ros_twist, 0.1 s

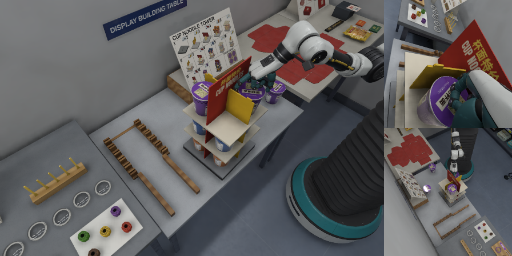R 691 -191 385, 0 0 -100, 100 -5 0, 61, tips 12 4 124, 19 35 73, 4 125 121, -10 40 66, -21 39 59. Base. Camera 1049 349 975, -13 -58 -80, -98 22 0

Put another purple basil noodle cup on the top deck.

twist: {linear: {x: -0.007, y: 0.007, z: 0.089}, angular: {x: 0.00, y: 0.00, z: 0.00}}
gripper: {position: 0.061}
thumb: {thumb_x: 0.000, thumb_y: 0.000, thumb_z: 0.000}
index: {index_x: 0.000, index_y: 0.000, index_z: 0.000}
middle: {middle_x: 0.000, middle_y: 0.000, middle_z: 0.000}
ring: {ring_x: 0.000, ring_y: 0.000, ring_z: 0.000}
little: {little_x: 0.000, little_y: 0.000, little_z: 0.000}
cmd_vel: {linear: {x: 0.000, y: 0.000}, angular: {z: 0.00}}
